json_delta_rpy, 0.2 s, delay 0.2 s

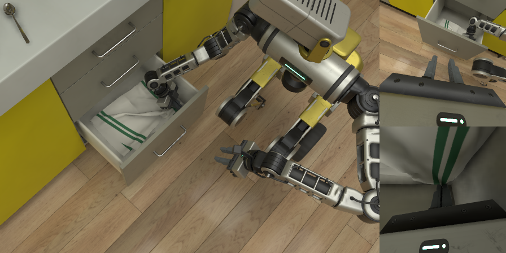R 231 -339 194, -24 53 -81, -91 -42 -1, 2. L 398 -12 560, 14 -70 -70, -98 -20 0, 28. Camera 829 137 1765, -33 -22 -92, -68 73 6

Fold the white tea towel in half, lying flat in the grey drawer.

{"right": {"position": {"x": 0.0, "y": -0.2, "z": 3.0}, "rotation": {"roll": -0.1, "pitch": 0.0, "yaw": 0.3}}}
